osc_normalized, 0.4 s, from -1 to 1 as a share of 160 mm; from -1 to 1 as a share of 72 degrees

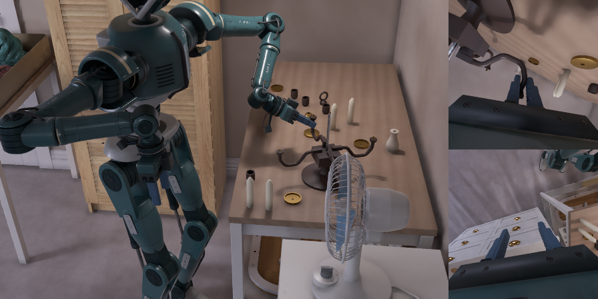R 316 -376 1072, 9 2 -100, -29 96 -1, 60. L 447 322 940, 79 38 -48, -54 80 -25, 13. Base. Camera 1048 -1286 1940, -43 72 -54, 87 49 -3

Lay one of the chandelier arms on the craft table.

[0.000, 0.000, 0.000, 0.000, 0.000, 0.000, -0.10, 0.000, 0.001, -0.007, -0.003, -0.003, 0.003, 0.87, 0.000, 0.000, 0.000]
